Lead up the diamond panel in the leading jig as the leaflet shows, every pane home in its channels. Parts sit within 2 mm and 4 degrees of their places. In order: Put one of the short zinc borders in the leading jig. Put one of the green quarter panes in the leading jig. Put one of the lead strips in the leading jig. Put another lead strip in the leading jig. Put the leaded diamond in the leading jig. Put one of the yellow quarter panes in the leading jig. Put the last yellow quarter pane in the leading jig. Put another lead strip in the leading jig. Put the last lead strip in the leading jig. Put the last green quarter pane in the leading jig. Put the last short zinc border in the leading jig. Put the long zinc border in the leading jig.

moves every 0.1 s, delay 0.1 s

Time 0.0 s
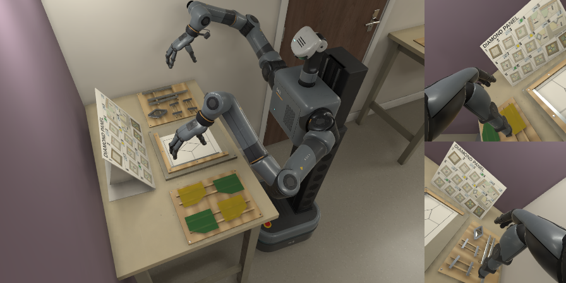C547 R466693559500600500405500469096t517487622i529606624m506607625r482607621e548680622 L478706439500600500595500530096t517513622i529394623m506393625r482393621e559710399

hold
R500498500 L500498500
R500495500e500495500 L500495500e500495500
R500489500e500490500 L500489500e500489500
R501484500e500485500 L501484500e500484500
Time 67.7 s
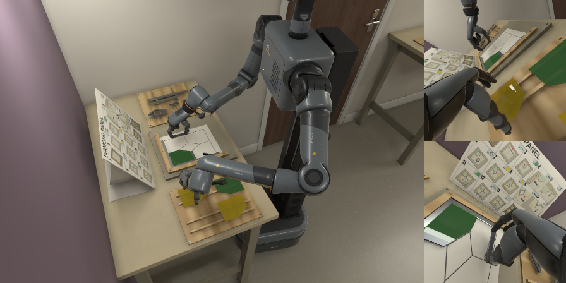C547 R460750494499600500403499477031t516512623i526575625m506544565r487542558e543721566 L480753422489599498537502407096t517509623i529397624m506396624r487460566e576685386

R496517479e481495499
R496517489e489497501
R499513495
R501508498
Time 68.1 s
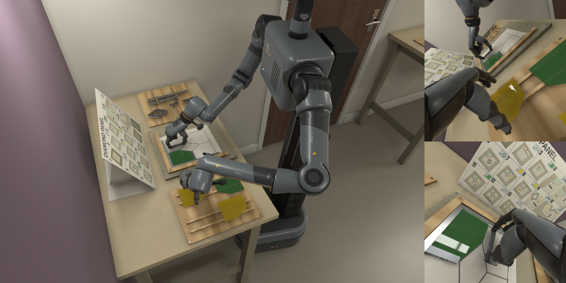C547 R459757487499600500403499475031t516512623i526575625m506544565r487542558e538720565 L480753423489599498536502407096t517509623i529397624m506396624r487460566e576685386

R501504500
hold
hold
hold
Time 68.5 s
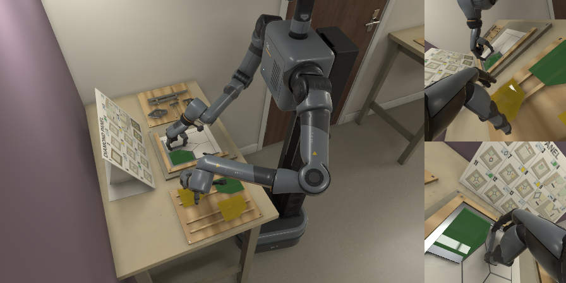C547 R459758487499600500403499475031t516512623i526575625m506544565r487542558e538720565 L480753422489599498536502407096t517509623i529397624m506396624r487460566e576685386

hold
Rt501503500i500496499
Rt501500500i500499500
Rt500499500i500501500
Rt500499500i500502500
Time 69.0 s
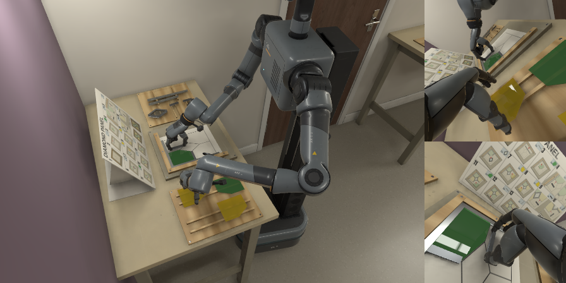C547 R459758487499600500403499475032t517511623i526576625m506544565r487542558e538720565 L480753422489599498536502407096t517509623i529397624m506396624r487460566e576685386

Rt499498500i500502500
Rt500497500i500503500
Rt500496500i501506500m500499504r500499503
Rt500499500m500500506r500499505
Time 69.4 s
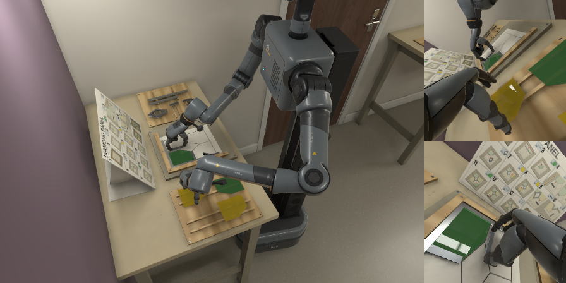C547 R459758487499600500403499475036t516509623i526579625m506544566r487542558e538720565 L480753423489599498536502407096t517509623i529397624m506396624r487460566e576685386

Rt500501500m500499507r500498506
Rm500500505r500499505
R500499501500499501500m500500503r500500504
R501499501500499502500m500500502
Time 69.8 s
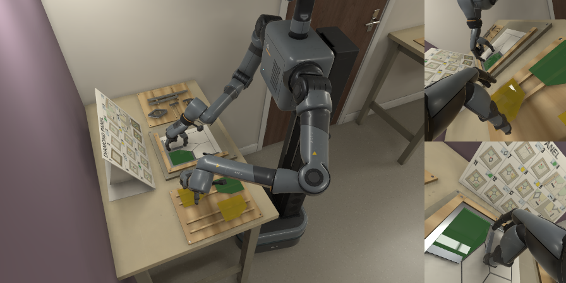C547 R459758487499600500403499475038t517509623i527583625m506543573r487540565e538720565 L480753422489599498536502407096t517509623i529397624m506396624r487460566e576685386

R502498501499500505500
R502497501497501511500m500500501
R502496501496500514500
R501496500496500514500
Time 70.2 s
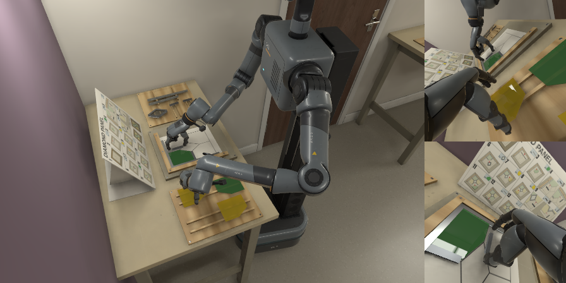C547 R459757487487599497404487475037t517509623i527583625m506543575r487541566e543721568 L480753422489599498536502407096t517509623i529397624m506396624r487460566e576685386

R496497498497500511500
R491500495
R488500494499500502500
R489500495
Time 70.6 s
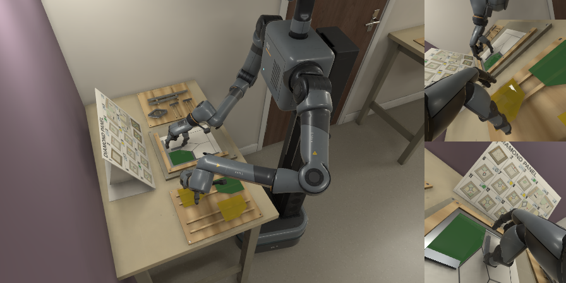C547 R456756486475597494406474476038t517509623i527583625m506544575r487541566e543721568 L480753423489599498536502407096t517509623i529397624m506396624r487460566e576685386

R492500496
R495500498
R497500499
R499500500
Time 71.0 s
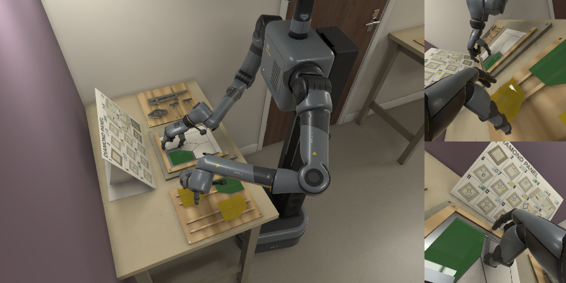C547 R453756485475597493406474476038t516509623i527583625m506544575r487541566e541721567 L480753423489599498536502407096t517509623i529397624m506396624r487460566e576685386

R501500501t501501500
R504500503t501502500
R503500507
R500500511t500501500
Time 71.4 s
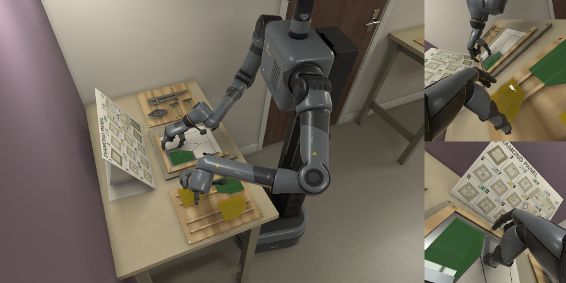C547 R454756485475597493406474476037t517509623i527583625m506544575r487541566e543721568 L480753422489599498536502407096t517509623i529397624m506396624r487460566e576685386

R493500510
R484500507
R480500500
R481500493e483495492
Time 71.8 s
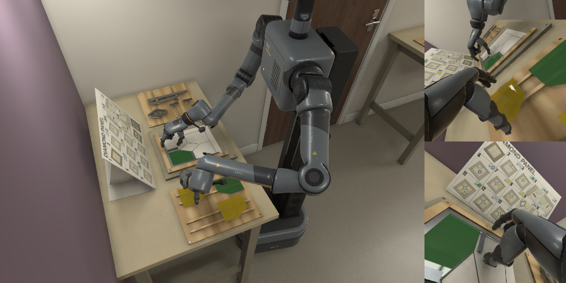C547 R450756489475596493407474476037t517510623i527583625m506544575r487541566e540720568 L480753423489599498536502407096t517509623i529397624m506396624r487460566e576685386

R487500489
R494500488
R500500489
R503500491t500499500
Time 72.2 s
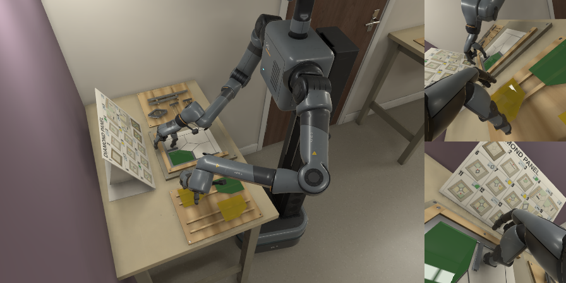C547 R445756484475597493406474476037t517510623i527583625m506544575r487541566e536719564 L480753422489599498536502407096t517509623i529397624m506396624r487460566e576685386

R503500493
R502500494
hold
hold
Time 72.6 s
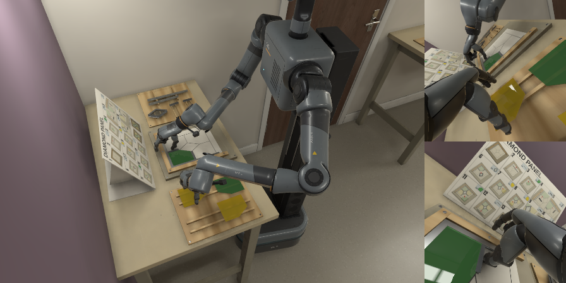C547 R446756482475597493406474476037t517509623i527583625m506544575r487541566e536719563 L480753423489599498536502407096t517509623i529397624m506396624r487460566e576685386

R499499502
R498499505
R498495507
R498486507
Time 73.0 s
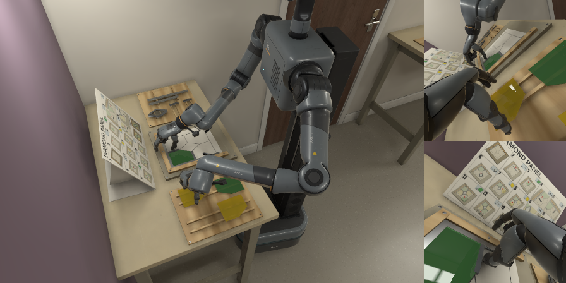C547 R446756483475597493406474476037t517509623i527583625m506544575r487541566e536719564 L480753422489599498536502407096t517509623i529397624m506396624r487460566e576685386

R498481506
R499482504
R499487502
R499494501
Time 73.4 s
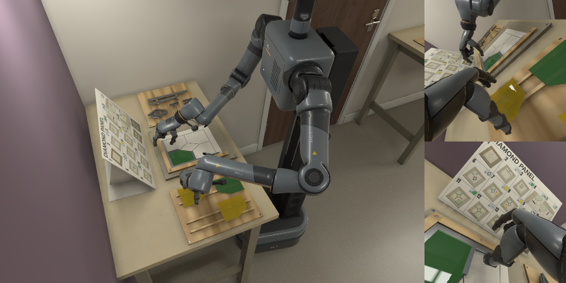C547 R445748485475596493407474476037t517509623i527583625m506544575r487541566e535718565 L480753423489599498536502407096t517509623i529397624m506396624r487460566e576685386

hold
hold
hold
R499500504500497499500t500494500i501506500
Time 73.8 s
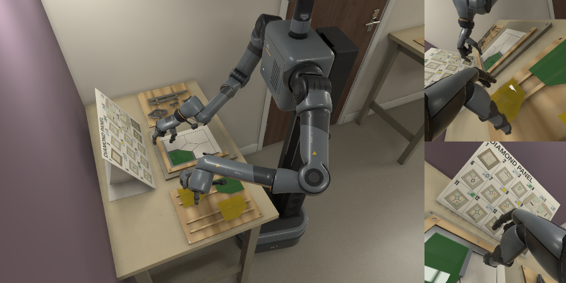C547 R445748485475596493407474476037t517509623i527583625m506544575r487541566e535718565 L480753423489599498536502407096t517509623i529397624m506396624r487460566e576685386

R498500509501493499500t500492500i501508500
R495501517501488498500
R493502525501483497500e488487537
R490502532501478497500e481478547
